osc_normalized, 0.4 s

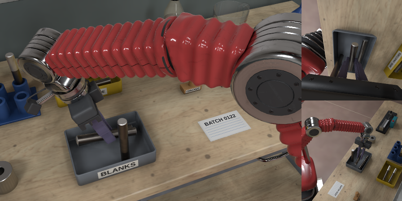R 102 583 67, 23 -24 -94, 71 71 0, 21. Camera -324 279 672, 66 29 -69, 40 -92 0

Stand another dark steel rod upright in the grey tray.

[0.019, -0.010, 0.038, 0.135, 0.139, 0.001, 0.82]
